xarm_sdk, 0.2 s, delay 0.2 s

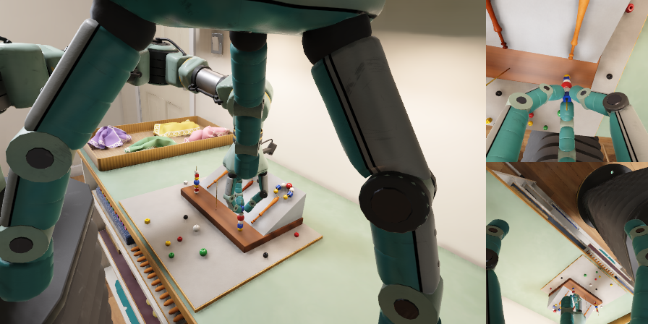R 330 -171 360, 0 0 -100, -57 82 0, 142, tips 0 -82 147, 71 41 147, -71 41 147. L 479 234 99, 0 0 -100, 88 -48 0, 9, tips 0 12 146, 11 -6 147, -11 -7 146. Base. Camera 299 -282 448, 29 87 -41, 95 -29 7
right.set_servo_cartesian([329.8, -170.9, 360.3, 179.8, 0.0, -145.0])
right.set_gripper_position(850)
right.move_thumb(0.0, -81.8, 146.7)
right.move_index(70.7, 40.7, 146.7)
right.move_middle(-70.8, 40.7, 146.7)
left.set_servo_cartesian([478.5, 234.1, 99.0, -180.0, 0.2, 61.1])
left.set_gripper_position(57)
left.move_thumb(0.0, 12.2, 146.5)
left.move_index(11.2, -5.9, 146.7)
left.move_middle(-11.4, -6.7, 146.0)
base.move(0.0, 0.0, 0.0)

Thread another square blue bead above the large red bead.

right.set_servo_cartesian([329.9, -170.9, 360.3, 179.8, 0.0, -145.0])
left.set_servo_cartesian([478.5, 234.0, 99.2, -180.0, 0.2, 61.1])
left.set_gripper_position(66)
left.move_thumb(0.0, 14.3, 146.6)
left.move_index(12.4, -7.0, 146.7)
left.move_middle(-12.5, -7.7, 146.1)
base.move(0.2, 0.0, 0.0)
